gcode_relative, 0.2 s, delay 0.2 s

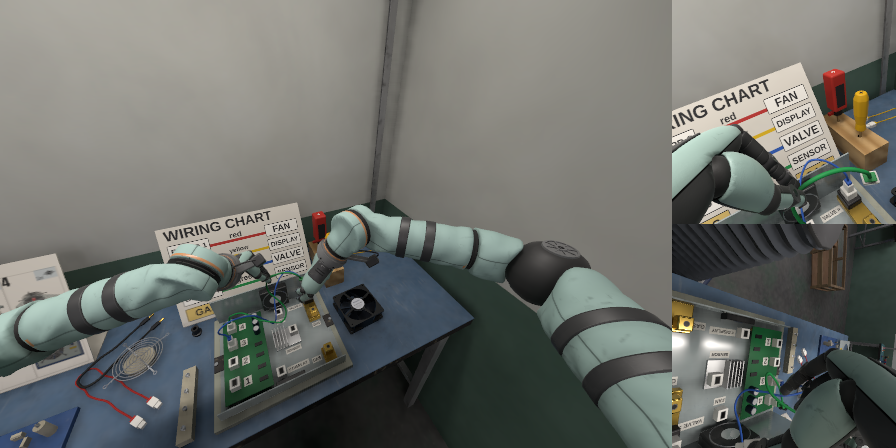R 474 81 225, 50 34 -80, -80 54 -28, 34, tips 13 7 105, 13 71 105, 6 37 62. L 477 177 249, 21 -43 -88, -90 -43 -1, 0, tips 13 -32 106, 14 -44 106, 5 -38 53. Base. Camera 123 4 644, 82 3 -57, 3 -100 0

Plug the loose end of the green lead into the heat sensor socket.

T1 G91 G1 X2.0 Y0.1 Z5.6 A-3.1 B-2.0 C6.8 S33.6
